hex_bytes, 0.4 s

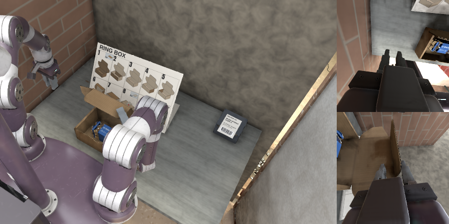R -101 979 724, -46 -10 88, -10 -98 -16, 43. L -408 992 871, 0 100 -1, 87 0 -50, 21. Base. Camera 2056, 7 79 60, 100 -9 0

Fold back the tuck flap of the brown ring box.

7E28137C28107E582E821809807801800800800C75800800800
